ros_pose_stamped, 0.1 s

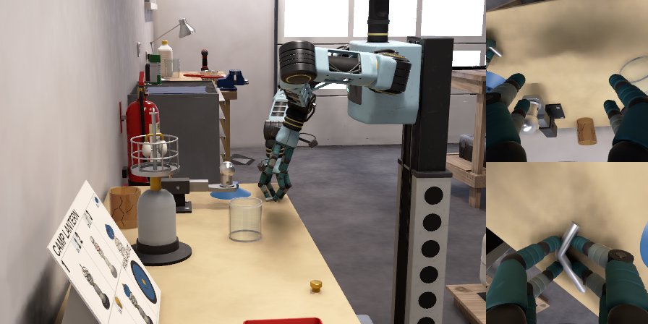R 343 -147 15, 0 0 -100, 79 -61 0, 11, tips 19 -15 131, 19 13 130, -19 14 130, -19 -13 131. L 358 42 151, 34 -3 -94, 10 99 0, 99, tips 19 58 131, 19 -57 131, -19 -57 132, -19 57 131. Base. Camera 545 1997 614, -4 -97 -22, -100 5 0
right_pose: {position: {x: 0.3427, y: -0.1475, z: 0.0147}, orientation: {x: -0.898, y: -0.439, z: -0.001, w: 0.002}}
right_gripper: {position: 0.0113}
right_thumb: {thumb_x: 0.0189, thumb_y: -0.0146, thumb_z: 0.1306}
right_index: {index_x: 0.0186, index_y: 0.0130, index_z: 0.1305}
right_middle: {middle_x: -0.0186, middle_y: 0.0139, middle_z: 0.1303}
right_ring: {ring_x: -0.0186, ring_y: -0.0130, ring_z: 0.1306}
left_pose: {position: {x: 0.3582, y: 0.0421, z: 0.1510}, orientation: {x: 0.050, y: 0.984, z: -0.008, w: 0.172}}
left_gripper: {position: 0.0988}
left_thumb: {thumb_x: 0.0187, thumb_y: 0.0575, thumb_z: 0.1312}
left_index: {index_x: 0.0186, index_y: -0.0574, index_z: 0.1312}
left_middle: {middle_x: -0.0186, middle_y: -0.0573, middle_z: 0.1315}
left_ring: {ring_x: -0.0186, ring_y: 0.0575, ring_z: 0.1311}
base: {forward: 0.0000, left: 0.0000, turn_left: 0.000}

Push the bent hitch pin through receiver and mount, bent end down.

right_pose: {position: {x: 0.3358, y: -0.1477, z: 0.0142}, orientation: {x: -0.874, y: -0.486, z: 0.000, w: 0.002}}
right_gripper: {position: 0.0000}
right_thumb: {thumb_x: 0.0189, thumb_y: -0.0120, thumb_z: 0.1299}
right_index: {index_x: 0.0186, index_y: 0.0084, index_z: 0.1292}
right_middle: {middle_x: -0.0186, middle_y: 0.0091, middle_z: 0.1288}
right_ring: {ring_x: -0.0186, ring_y: -0.0082, ring_z: 0.1290}
left_pose: {position: {x: 0.3581, y: 0.0421, z: 0.1511}, orientation: {x: 0.050, y: 0.984, z: -0.008, w: 0.172}}
left_gripper: {position: 0.0986}
left_thumb: {thumb_x: 0.0187, thumb_y: 0.0569, thumb_z: 0.1312}
left_index: {index_x: 0.0186, index_y: -0.0569, index_z: 0.1312}
left_middle: {middle_x: -0.0186, middle_y: -0.0574, middle_z: 0.1315}
left_ring: {ring_x: -0.0186, ring_y: 0.0577, ring_z: 0.1311}
base: {forward: -0.0002, left: 0.0000, turn_left: 0.000}
